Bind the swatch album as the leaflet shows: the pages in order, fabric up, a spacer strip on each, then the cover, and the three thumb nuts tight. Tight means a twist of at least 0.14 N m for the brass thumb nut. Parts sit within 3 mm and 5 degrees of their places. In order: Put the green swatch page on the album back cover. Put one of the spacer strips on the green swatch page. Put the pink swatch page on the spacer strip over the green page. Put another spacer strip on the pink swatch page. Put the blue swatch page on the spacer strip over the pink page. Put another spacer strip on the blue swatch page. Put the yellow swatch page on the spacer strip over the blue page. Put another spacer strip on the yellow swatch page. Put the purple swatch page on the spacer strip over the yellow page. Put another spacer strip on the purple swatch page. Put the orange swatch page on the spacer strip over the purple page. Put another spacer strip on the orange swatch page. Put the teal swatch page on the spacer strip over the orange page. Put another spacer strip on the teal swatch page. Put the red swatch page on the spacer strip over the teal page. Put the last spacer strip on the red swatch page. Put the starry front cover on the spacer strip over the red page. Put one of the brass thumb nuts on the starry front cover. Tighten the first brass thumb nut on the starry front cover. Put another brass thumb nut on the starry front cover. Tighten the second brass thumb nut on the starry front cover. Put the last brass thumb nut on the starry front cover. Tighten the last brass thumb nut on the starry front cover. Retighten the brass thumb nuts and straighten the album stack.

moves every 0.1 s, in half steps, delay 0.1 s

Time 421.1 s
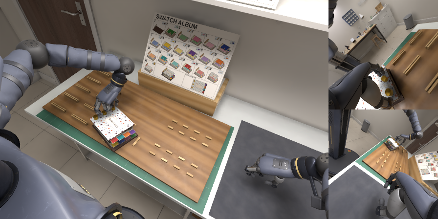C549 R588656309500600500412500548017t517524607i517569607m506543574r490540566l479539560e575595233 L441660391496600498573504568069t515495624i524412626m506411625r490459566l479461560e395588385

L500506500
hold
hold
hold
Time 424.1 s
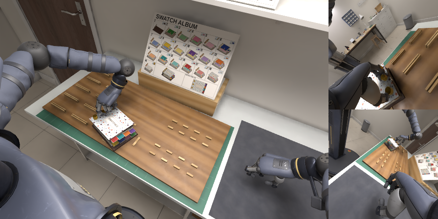C549 R588656309500600500412500548017t517524607i517569607m506543574r490540566l479539560e575595233 L441662390496600498574505568041t510481624i526422626m505427624r490459561l479461555e395589385

Lr500499497l500499498
Ll500499498
L500500502r500499498
Lm501503500l500499499
Lt507486498l500499499
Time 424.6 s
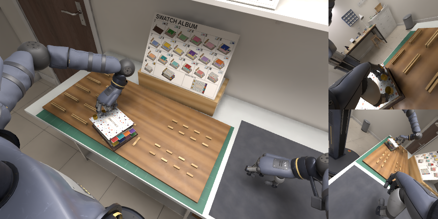C549 R588656309500600500412500548017t517524607i517569607m506543574r490540566l479539560e575595233 L441662390496600498574504567043t510481624i527420626m505427625r490458557l479460552e395589385

Lt506486498m501505499r500499499l500499499
Lt506489498i496514498m501504499
Lt506493499i497514498m501504499r499499499
Lt504497500i497514498
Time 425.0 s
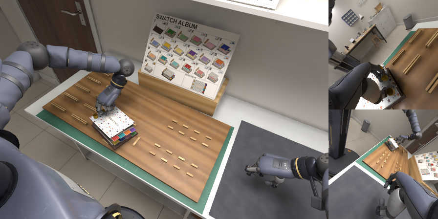C549 R588656309500600500412500548017t517524607i517569607m506543574r490540566l478539560e575595233 L441662390496600498574504568023t512466621i525424626m506434624r490457556l478458551e395589385

Lt503498500i498514498m500502500
Lt502498500i498514498m500502500
Li498514498
Lt501498500i498514498m500502500
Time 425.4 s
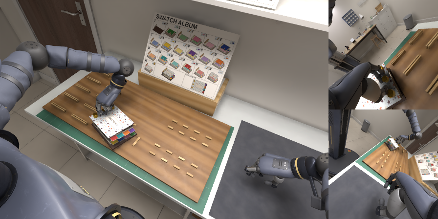C549 R587656309500600500412500548017t517524607i517569607m506543574r490540566l478539560e575595233 L440662390496600498573505568016t516463621i525427626m506438623r490457556l478458551e395589385

Lt501498500i497514498
Lt500498500i497514498m500502500
Lt500498500i497515497
Lt500498500i498515497m500502500
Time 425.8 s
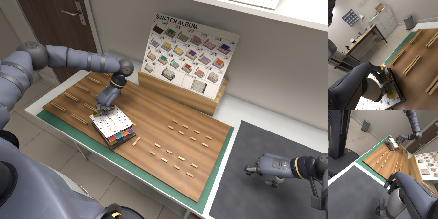C549 R587656309500600500412500548017t517524607i517569607m506543574r490540566l478539560e575595233 L440662390495600498573505568012t516461621i525428626m506440623r490457556l478458551e395589385

Lt500497500i498516497
hold
Li498515497m500501500
Lt500498499i498515497m500502500
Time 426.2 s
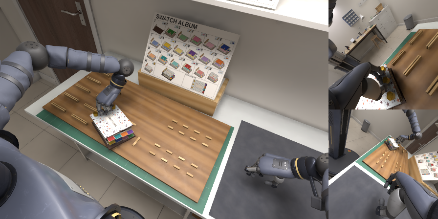C549 R587656309500600500412500548017t517524607i517569607m506543574r490540566l478539560e575595233 L440662390495600498573505568007t516458621i525431626m506442623r490457556l478458551e395589385

hold
Lm500502500
Lt500498500
hold
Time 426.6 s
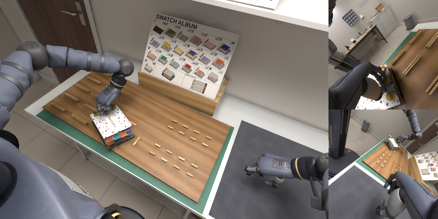C549 R587656309500600500412500548017t517524607i517569607m506543574r490540566l478539560e575595233 L440662390495600498573505568005t516458620i525432627m506444623r490457556l478458551e395589385

Lt500498500i497516497m500501500
Lt501497499i497516496
Lm500502499
Lt501497499i497517495
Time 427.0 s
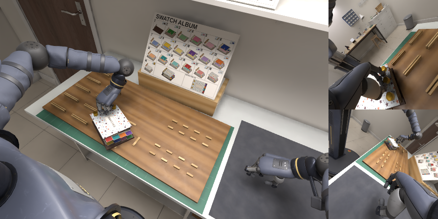C549 R587656309500600500412500548017t517524607i517569607m506543574r490540566l478539560e575595233 L440662390495600498573505568003t516457621i526432627m506445623r490457556l478458551e395589385

Li497517496
Lm500501500
hold
hold
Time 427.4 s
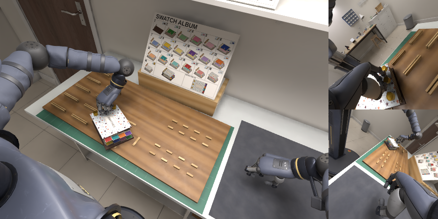C549 R588656309500600500412500548017t517524607i517569607m506543574r490540566l478539560e575595233 L441662390496600498573505568001t516456620i527432627m506446622r490457556l478458551e395589385

hold
Lt500497500
Li497512496m500501500
Li499506498
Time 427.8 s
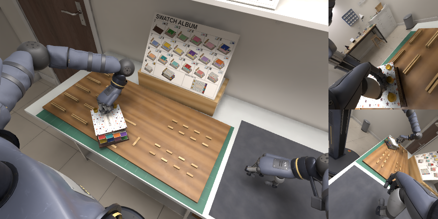C549 R588656309500600500412500548017t517524607i517569607m506543574r490540566l478539560e575595233 L441662391496600498573504568000t517454620i523444625m506447623r489457556l478458551e395589385

Lt500498500i499505499m500502500
Lt500497499
Lt499507503i501499501m501498502r501503508l501502506
Lt499504503i501503501m501501502r501503510l501503509
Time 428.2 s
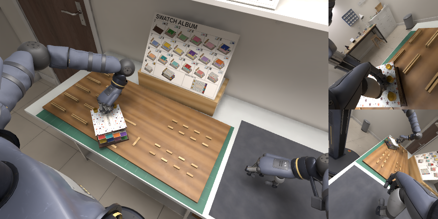C549 R588656309500600500412500548017t517524607i517569607m506543574r490540566l479539560e575595233 L441662391496600498573504568000t516455621i523446625m506448623r489457556l478459551e395589385

L500498500r500502509
L500496498t500498501i500504500m500503501
L502490498t500498500i499503499m500501500
Re500502500 L503484496t501491497i499505498m499504498r500500498l500499498e502486500
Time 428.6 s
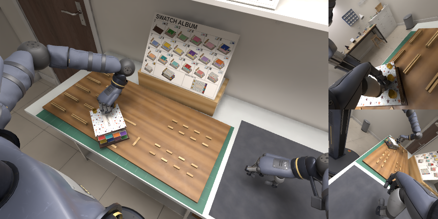C549 R588656309500600500412500548017t517524607i517569607m506543574r490540566l478539560e575595233 L442662390496600498573504568000t515459625i524449626m506448626r490460566l479461560e395589385

L505478495t501486495i498507497m499507497r500500497l501500497
L505474495t501486494i498507497m499507496r500500497l501500497
L500476498m500506497r500500497l501499497
L500482500r500500497l501500497
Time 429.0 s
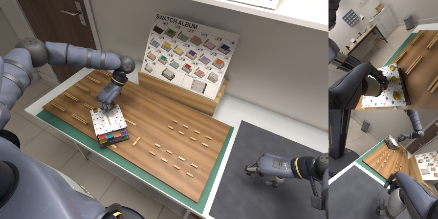C549 R588656309500600500412500548017t517524607i517569607m506543574r490540566l478539560e575595233 L442656390496600498573504568000t515456623i523450625m506450625r490460563l479461556e395586385

L500488500t502488495r500500497l500500498
Lr500500497l500500498
Lr500499497l500500498
Ll500499498
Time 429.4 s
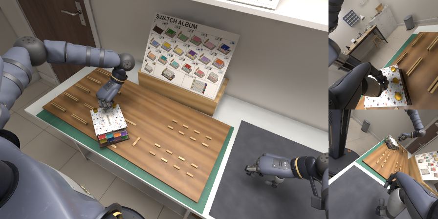C549 R588656309500600500412500548017t517524607i517569607m506543574r490540566l478539560e575595233 L442655390496600498573504568000t515457623i523450625m506450625r490460559l479461554e395585385

Lr500500498
L496498501498498498500t501491496i499504498m499503498r500500499
L492496503495494495500t500503499i501492501m500493500r500500503l500500502
L473492506487488488500t500515501i501486501m501483502r500501504l500501506
L446490513480482481500t500519502i500484501m500486501r500500508l500501505
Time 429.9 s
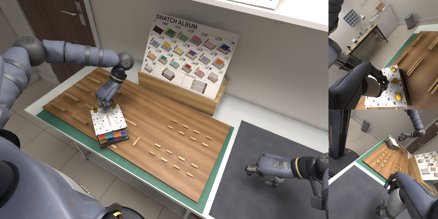C549 R588656309500600500412500548017t517524607i517569607m506543574r490540566l478539560e575595233 L442654390498600496572504569000t515457623i524448625m506449624r490459558l479460552e393585385

L425494518477476477500i500488499m500488500e407508490
L415504519475470474500t500507500l500500502e402510481
L417516515475468474500i500497500e408514476
L426530508477468475500l501500502e419526473
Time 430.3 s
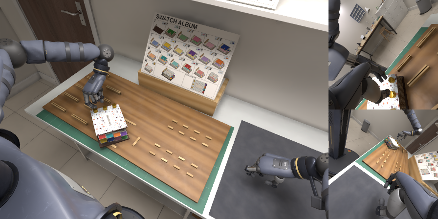C549 R588656309500600500412500548017t517524607i517569607m506543574r490540566l478539560e575595233 L428653392516597481560506580027t515475625i524432625m506432625r490460566l478461558e374587382

L443542501479470477500e435534473
L460552497481472479500e458532480
L481550493480474481500
L497542490480478481500
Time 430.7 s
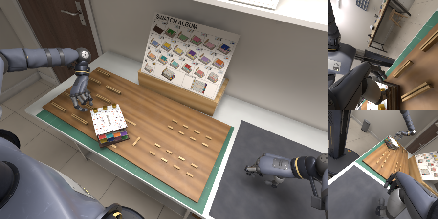C549 R588656309500600500412500548017t517524607i517569607m506543574r490540566l478539560e575595233 L416663393540587472539511591029t515475624i524431626m506431625r490459566l479461560e359595376

L510534487486486486500
L514526488491492491500
L512520489
L507514493
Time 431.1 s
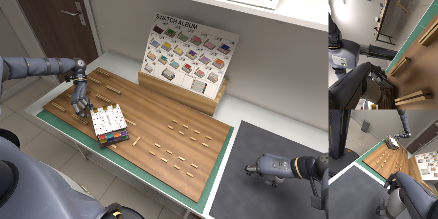C549 R588656309500600500412500548017t517524607i517569607m506543574r490540566l478539560e575595233 L418669390551580468532517593029t515475624i524431626m506431625r490459566l479461560e359599375

L504510497
L502506498
hold
L500500500
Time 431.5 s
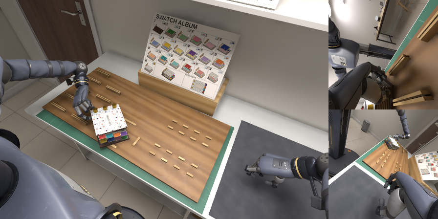C549 R588656309500600500412500548017t517524607i517569607m506543574r490540566l478539560e575595233 L419671389551580468532517593029t515475624i524431626m506431625r490459566l479461560e360600375

L500500500
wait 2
L500502498500498500500
L501504494
L501506490
L504504488500496500500
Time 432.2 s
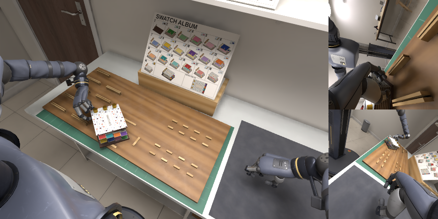C549 R588656309500600500412500548017t517524607i517569607m506543574r490540566l478539560e575595233 L419672389552580469531517594029t515475624i524431626m506431625r490459566l479461560e360600375

L502500488500494500500
L502498488500494500500
L502498488500492500500e481504489
L502498488498492500500e483506490
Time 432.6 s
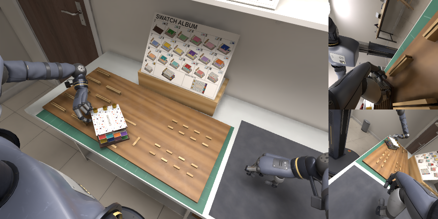C549 R588656309500600500412500548017t517524607i517569607m506543574r490540566l478539560e575595233 L420672386553580471527517595030t516476624i524431626m506431625r490459566l479461560e358600374

L502500486500492500500e483504490
L504500486500490500500
L504500486500490498500
L504498488500492498500
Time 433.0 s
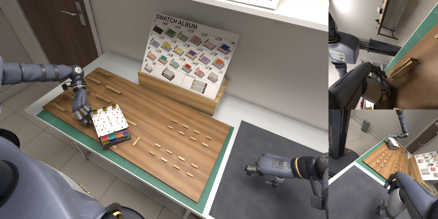C549 R588656309500600500412500548017t517524607i517569607m506543574r490540566l478539560e575595233 L420672384555580475520517596030t516476624i524431626m506431625r490459566l479461560e353601371

L502500488500492500500
L504500486500492500500
L506500487500490500500
L506498489500490500500
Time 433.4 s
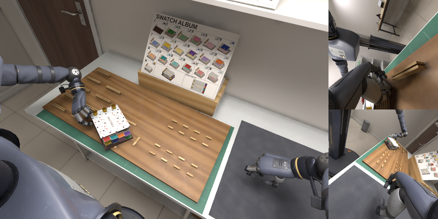C549 R588656309500600500412500548017t517524607i517569607m506543574r490540566l478539560e575595233 L421672381556580478515517597030t516476624i524431626m506431625r490459566l479461560e350600370

L504498488500492500500
L504500488500492500500
L504500486498492500500
L506500487498492500500
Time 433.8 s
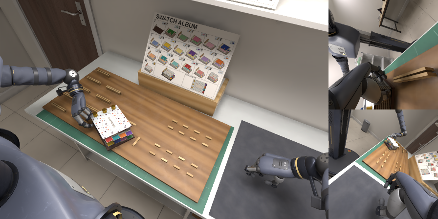C549 R588656309500600500412500548017t517524607i517569607m506543574r490540566l478539560e575595233 L422672379557580482508517598030t516476624i524431626m506431625r490459566l479461560e348600368

L504500488500492500500
L503502490500492500500
L503502492
L503500496500498498500
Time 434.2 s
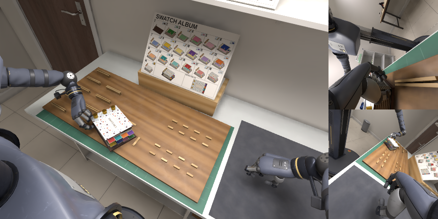C549 R588656309500600500412500548017t517524607i517569607m506543574r490540566l478539560e575595233 L423672377558580485501517598030t516476624i524431626m506431625r490459566l479461560e345599366

hold
hold
L500500500
hold
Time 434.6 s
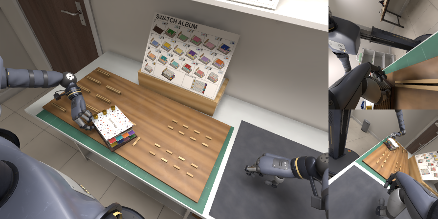C549 R588656309500600500412500548017t517524607i517569607m506543574r490540566l478539560e575595233 L423672377559579486501517599030t516476624i524431626m506431625r490459566l479461560e345600366

hold
hold
hold
hold
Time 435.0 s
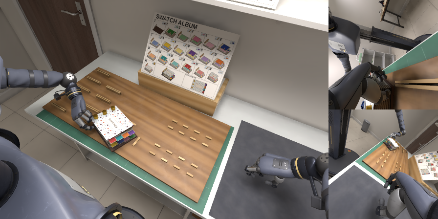C549 R588656309500600500412500548017t517524607i517569607m506543574r490540566l478539560e575595233 L423672377559579486501517599030t515476624i524431626m506431625r490459566l479461560e345600366

hold
hold
hold
hold
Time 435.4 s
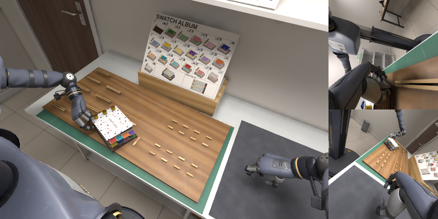C549 R588656309500600500412500548017t517524607i517569607m506543574r490540566l478539560e575595233 L423672377559579486501517599030t515476624i524431626m506431625r490459566l479461560e345600366

hold
hold
hold
hold
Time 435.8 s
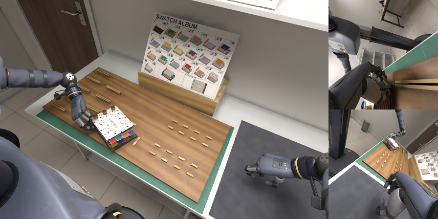C549 R588656309500600500412500548017t517524607i517569607m506543574r490540566l478539560e575595233 L423672377559579486501517599030t515476624i524431626m506431625r490459566l479461560e345600366

hold
L500500498500498500500
L503500494500496500500
L503500490500492500500
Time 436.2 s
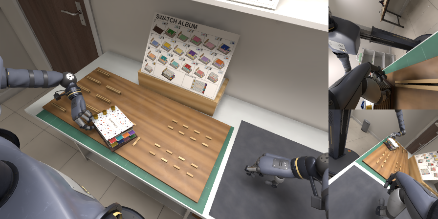C549 R588656309500600500412500548017t517524607i517569607m506543574r490540566l478539560e575595233 L423672376559579486500517599030t515476624i524431626m506431625r490459566l479461560e345599366

L504500488500490500500
L506500489500490500500
L506500489500492500500
L506500489500492500500
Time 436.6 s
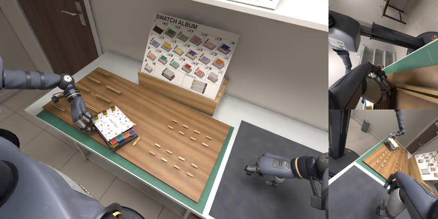C549 R588656309500600500412500548017t517524607i517569607m506543574r490540566l478539560e575595233 L424673375560579490494517598030t516476624i524431626m506431625r490459566l479461560e342599364

L506500487500490500500
L506500489500490500500
L506500489500490500500
L508502489500490500500
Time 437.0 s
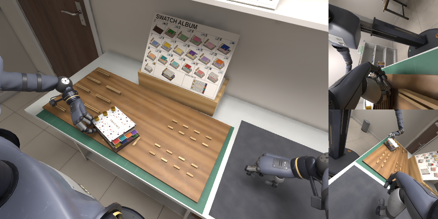C549 R588656309500600500412500548017t517524607i517569607m506543574r490540566l478539560e575595233 L425673372560580494487517598030t516476624i524431626m506431625r490460566l479461560e340598362

L508502489500492500500
L508500489500492500500
L508500489500490500500
L508500489500490500500
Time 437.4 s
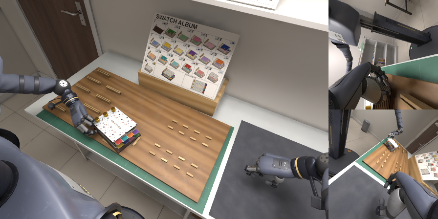C549 R588656309500600500412500548017t517524607i517569607m506543574r490540566l478539560e575595233 L427673370560580499480517596031t516477624i524431626m506431625r490460566l479461560e338598360

L510502489500492500500
L500500500500502500500
hold
hold
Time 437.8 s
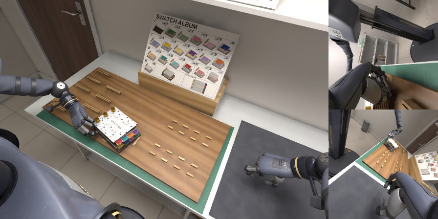C549 R587656309500600500412500548017t517524607i517569607m506543574r490540566l478539560e575595233 L427673369560580502475517595033t516479625i524431626m506431625r490460566l479461560e337597359

L502500500500500500500
hold
hold
hold
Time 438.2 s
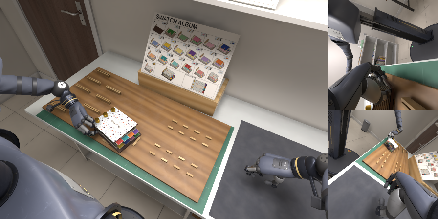C549 R588656309500600500412500548017t517524607i517569607m506543574r490540566l478539560e575595233 L427673370560580501476517596030t516476624i524431626m506431625r490460566l479461560e337597359

hold
hold
hold
hold
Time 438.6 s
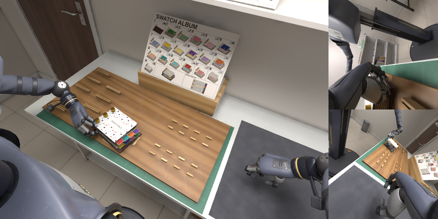C549 R588656309500600500412500548017t517524607i517569607m506543574r490540566l478539560e575595233 L427673370560580501476517596030t516476624i524431626m506431625r490460566l479461560e337598359

hold
hold
hold
hold
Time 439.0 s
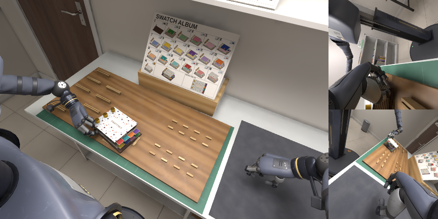C549 R588656309500600500412500548017t517524607i517569607m506543574r490540566l478539560e575595233 L427673370560580501476517596030t515476624i524431626m506431625r490460566l479461560e337598359

hold
hold
hold
hold
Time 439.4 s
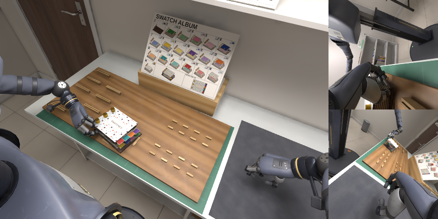C549 R588656309500600500412500548017t517524607i517569607m506543574r490540566l478539560e575595233 L427673370560580501476517596030t515476624i524431626m506431625r490460566l479461560e337598359

hold
hold
L496498499
L492496499
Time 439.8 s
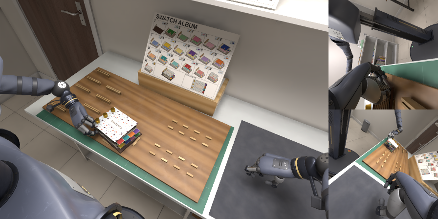C549 R588656309500600500412500548017t517524607i517569607m506543574r490540566l478539560e575595233 L427673370560580501476517596029t515475624i524431626m506431625r490459566l479461560e337598359

L487494492500498502500
L484492482499496504500
L491494464501492504500
L505494450504486503500
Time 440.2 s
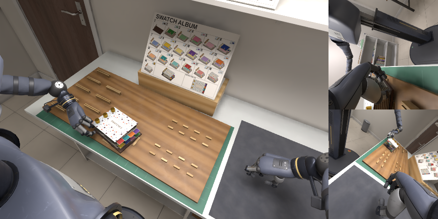C549 R588656309500600500412500548017t517524607i517569607m506543574r490540566l478539560e575595233 L425672368559581502474516595029t515475624i524431626m506431625r490459566l479461560e335596357

L528500439506480499500
L554508431509474495500
L570512429509474495500
L578514430506476497500
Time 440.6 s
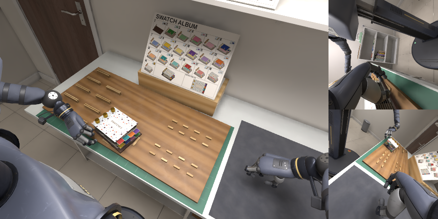C549 R588656309500600500412500548017t517524607i517569607m506543574r490540566l478539560e575595233 L430672356558580514461512591029t515475624i524431626m506431625r490459566l479461560e331595353

L572512441502480498500e541522542
L560508456500484498500
L542504473500488498500
L526502483498492500500
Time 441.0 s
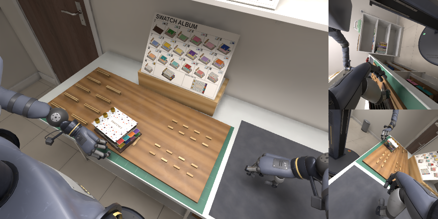C549 R588656309500600500412500548017t517524607i517569607m506543574r490540566l478539560e575595233 L445675344556579525447510584029t515475624i524431626m506431625r490459566l479461560e339599361

L517504494498496500500e515516508
L514508502
L511508506
L507504505
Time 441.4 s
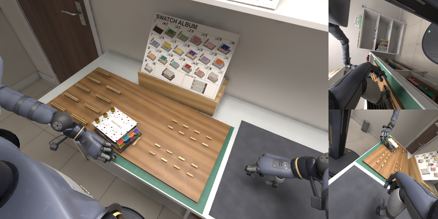C549 R588656309500600500412500548017t517524607i517569607m506543574r490540566l478539560e575595233 L450676343555579527444511582029t515475624i524431626m506431625r490459566l479461560e343602364

L504502503
L502500502
L502500502
hold
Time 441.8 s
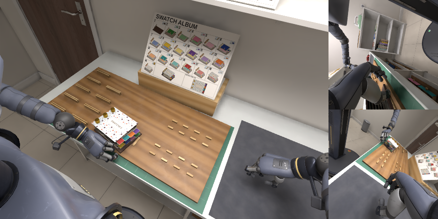C549 R588656309500600500412500548017t517524607i517569607m506543574r490540566l478539560e575595233 L451676343555579527444511582029t515475624i524431626m506431625r490459566l479461560e344602365

hold
hold
hold
L500500502
L503500504
